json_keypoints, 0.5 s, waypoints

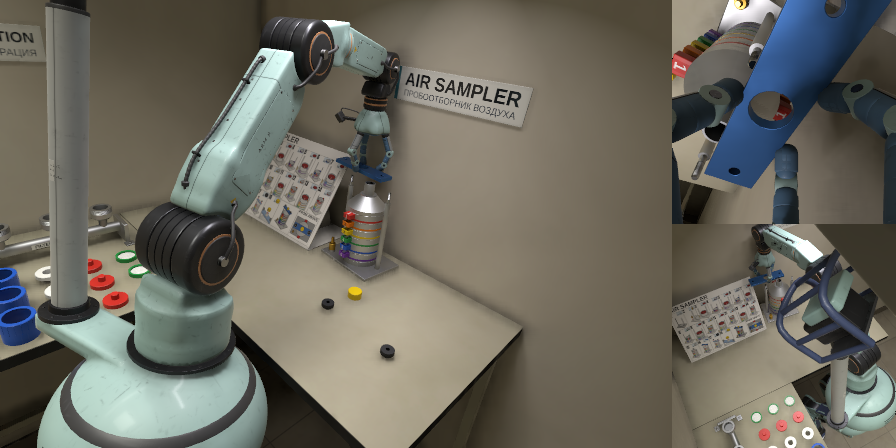R 560 -42 264, 1 1 -100, 92 -39 0, 53, tips 0 -38 147, 28 17 146, -28 18 146. Base. Camera -434 -408 586, 82 36 -43, 44 -89 10
{"arm": {"points": [559.4, -43.1, 384.0, 526.4, -28.0, 263.9, 593.9, -56.8, 264.1], "thumb": [0.0, -37.6, 147.3], "index": [28.4, 17.0, 146.1], "middle": [-27.8, 18.4, 146.0]}, "base": [0.0, 0.0, 0.000]}

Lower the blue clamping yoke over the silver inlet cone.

{"arm": {"points": [550.5, -51.3, 383.9, 523.8, -39.7, 263.8, 577.5, -63.0, 263.9], "thumb": [0.0, -27.2, 145.1], "index": [25.5, 11.5, 144.9], "middle": [-28.0, 11.5, 145.0]}, "base": [-0.1, 0.0, 0.000]}
